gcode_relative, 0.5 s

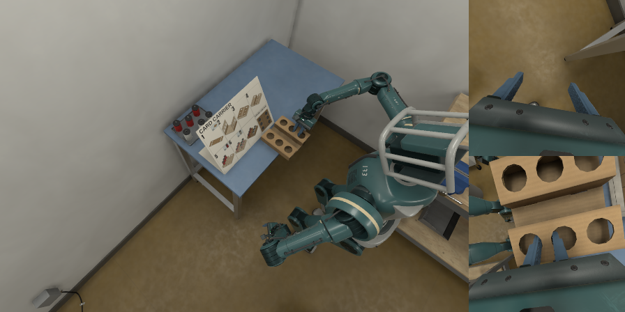R 466 -70 883, -2 34 -94, 100 5 0, 22. L 225 382 529, 26 22 -94, 76 -65 5, 90. Base. Camera 220 614 1975, 32 -29 -90, -70 -72 -2

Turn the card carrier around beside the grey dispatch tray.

T1 G91 G1 X-17.5 Y-50.2 Z36.8 A-0.3 B0.0 C-6.0 S11.9
